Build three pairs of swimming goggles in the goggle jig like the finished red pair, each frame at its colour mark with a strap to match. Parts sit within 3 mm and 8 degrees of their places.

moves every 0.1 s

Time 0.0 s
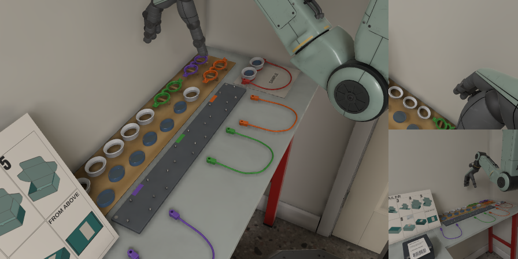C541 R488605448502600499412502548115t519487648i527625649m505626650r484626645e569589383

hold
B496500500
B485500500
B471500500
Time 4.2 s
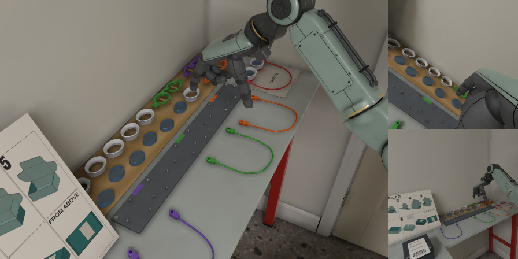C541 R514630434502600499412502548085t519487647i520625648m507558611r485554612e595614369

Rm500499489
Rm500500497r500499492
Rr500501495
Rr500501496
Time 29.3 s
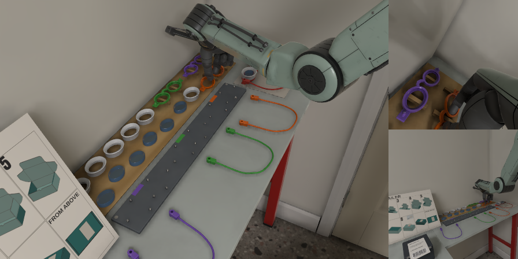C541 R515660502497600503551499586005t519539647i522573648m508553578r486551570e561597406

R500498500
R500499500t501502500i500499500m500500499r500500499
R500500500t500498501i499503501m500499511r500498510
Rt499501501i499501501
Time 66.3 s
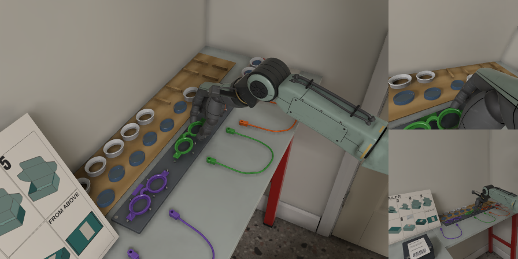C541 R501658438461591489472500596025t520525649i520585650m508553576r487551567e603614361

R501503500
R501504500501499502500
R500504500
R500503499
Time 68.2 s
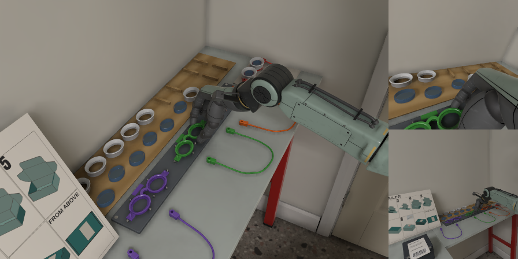C541 R501660438459591490471498596027t520524649i520588650m508553576r487551567e604614360

Rt500494500i500506500m500499505r500498505
Rt500494500i500505500m500498508r500499506
Rt500495500i500502500m500498509r500499508
Rm500500508r500499507
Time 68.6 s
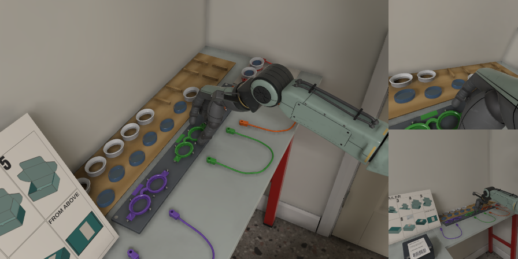C541 R501660438459591490471498596035t520518649i520593650m508551583r487550573e604614360

Rt499498500m500501506r500499506
Rr500499504
Rt499500500
hold
R500499500t499501500
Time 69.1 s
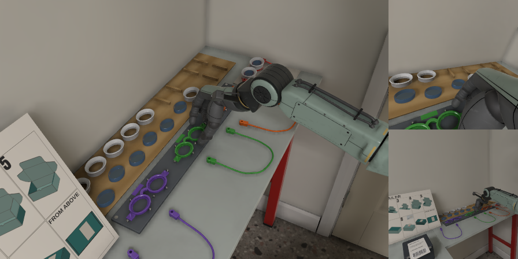C541 R501660438459591490471498596036t520517649i520592650m508552589r487549579e604614360

R500494500e500494500
R500486500t500502500e500486500
R500479500e500481500
R500475500e500480500
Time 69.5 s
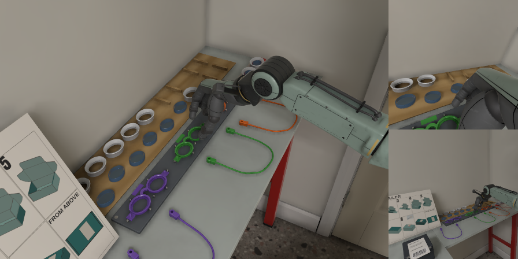C541 R501654438459591490471498596035t519519649i520592650m508552589r487549579e604609360

R500476500e500480500
R500480500e500480500
R500482500e500480500
R500481500e500480500
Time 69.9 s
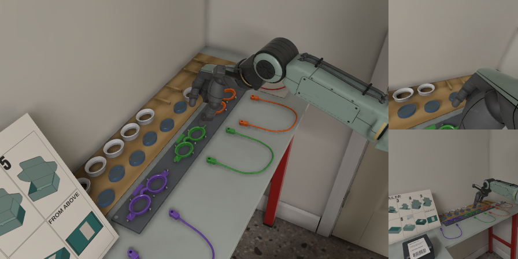C541 R501644438459591490471498596034t519519649i520592650m508552589r487549579e604600360

R500484500e500480500
R500492500e500485500
R500498500
hold
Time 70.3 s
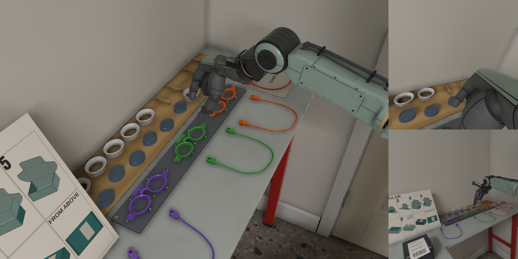C541 R501640438459591490471498596034t519519649i520592650m508552589r487549579e604594360

hold
hold
R501501497500503498500
R501503494499506496500t500503500i500497500
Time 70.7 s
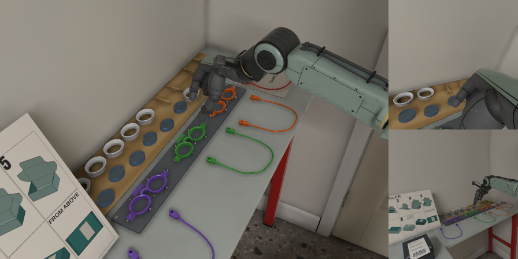C541 R502640438459591490471498596034t519519649i520592650m508552589r487549579e605594360

R501505490499509495500t501507499i501494499m500500498r500500498
R502506488499511493500t500503500i500498500m500500501r500500501
R503507487499512492500t500499500r500500501
R502507488499513492500t500502500i500498500m500500501r500500501
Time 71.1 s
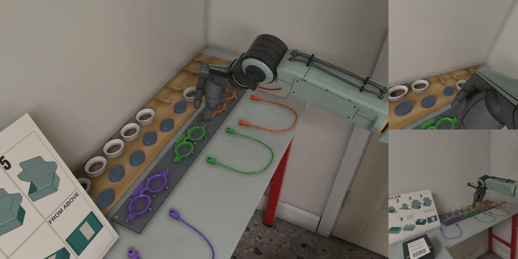C541 R503643433467594495488501599029t519523649i520589650m508552589r487549580e604594361

R502507487498513492500t500501500i500499500
R503507487498512492500t500504500i500496500
R503507488498512492500t500504500i500497500
R502507488498512492500t500504500i500496500
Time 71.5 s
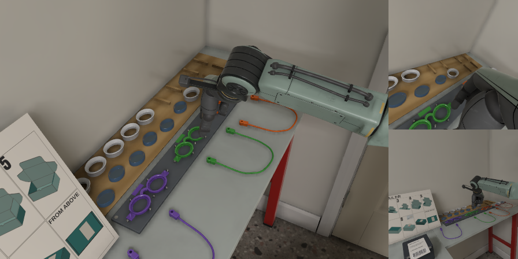C541 R505647427478597498508504600024t520526649i520586650m508552589r487549580e599594364

R501506487498512492500t500504500i500496500
R502506487498512491500t500504500i500496500
R502506487498512491500t500504500i500496500
R502506488498512492500t500504500i500496500
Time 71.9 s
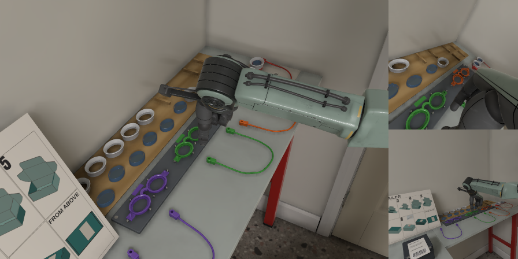C541 R506649422488599500525503597018t520530649i520582650m508552589r487549580e591594367

R502508488498512493500t500504500i500496500
R501511489498510493500t500504500i501496500
R501514491499506495500t499500500i500499500
R501515493499503497500t500504499i501496499m500500499r500500499
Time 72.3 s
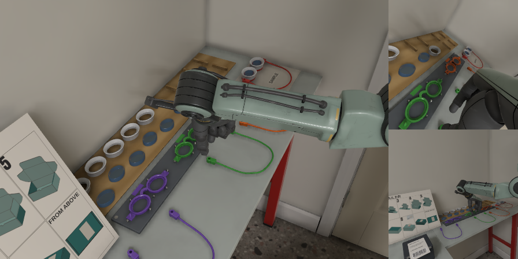C541 R508654417498600499542501591011t520534649i521578650m508552589r487549580e583593368

R501513496t500501500i500499500m500500501r500499500
R501509498t500501500m500500501r500499500
Rt500503499i500497499m500500499r500500499
Rt500500501i499500500m499500500r500501500
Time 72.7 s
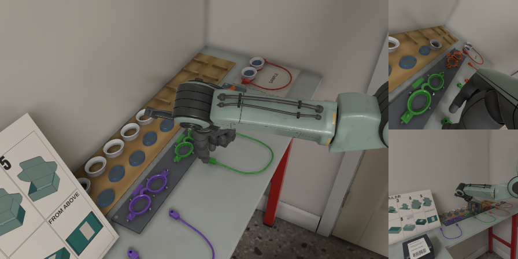C541 R508658416500600499543501590010t520536648i521577650m508552590r487548580e583593368

Rt500501500i500499500
Rt500504499i500497499m500500499r500500499
Rt499500500i500501501m500500501r500500501
R500501500t500499501i500501501
R500502500t500497501m500500501r500500501
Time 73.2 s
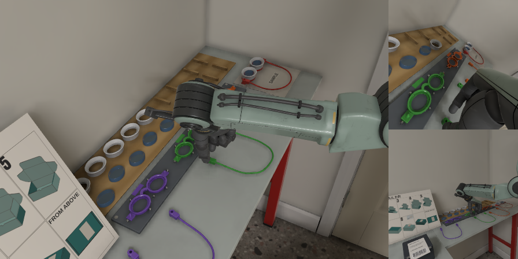C541 R508659416500600498543502590008t519537649i521576650m508552590r487549580e583593368

R501503500t500499500
R501504500
R501505500
R501505500500499500500
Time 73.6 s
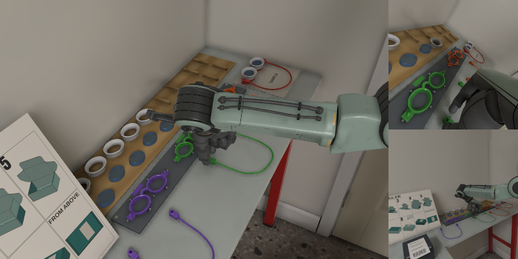C541 R508661416500600499542502591009t519536649i521576650m508552590r487549580e583593368

R501505500
R500505501
R500504501
R500503500
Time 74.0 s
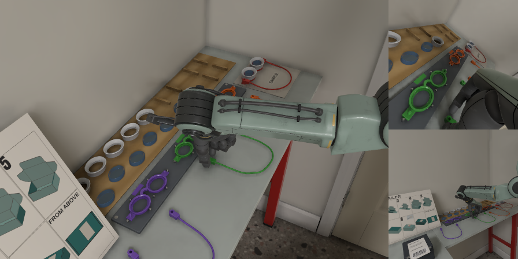C541 R509662416500600499542501591009t519536649i521576650m508552590r487549580e583593368

R500502500
R500500500
hold
hold
